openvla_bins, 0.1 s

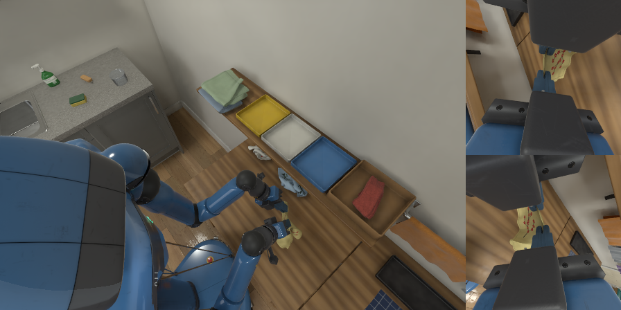R 207 266 886, 64 -4 77, 70 -38 -60, 2. L 204 214 922, 70 55 46, -70 38 61, 2. Base. Camera 1138, -9 -54 -84

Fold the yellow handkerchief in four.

132 119 120 126 129 117 0 130 120 120 127 128 117 3 128 128 128
